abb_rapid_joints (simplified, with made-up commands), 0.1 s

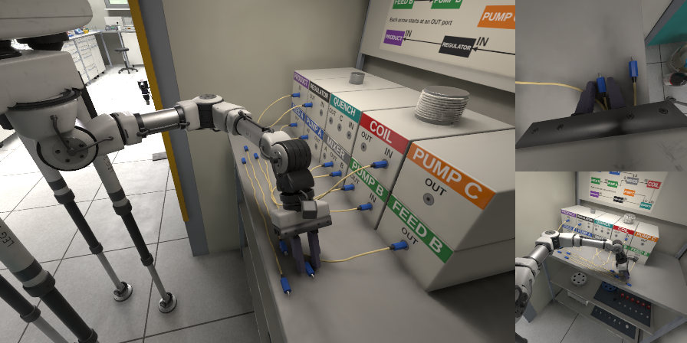R joints -58 89 88 103 -96 -61 12, 808 -39 21, 30 -44 -85, -82 -57 1, 24. Torso joints 625. Base. Camera 787 -355 454, -22 80 -56, 97 26 0
MoveAbsJ [-57.8,88.6,88.0,102.5,-95.7,-61.1,12.3], v10, fine, tool0;
g_MoveTo 23.6;
Set_torso [624.9];
Set_base [0.0,0.0,0.0];

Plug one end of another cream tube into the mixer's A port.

MoveAbsJ [-58.2,88.4,88.1,102.7,-95.7,-61.1,12.4], v30, fine, tool0;
g_MoveTo 18.6;
Set_base [0.2,0.1,0.0];
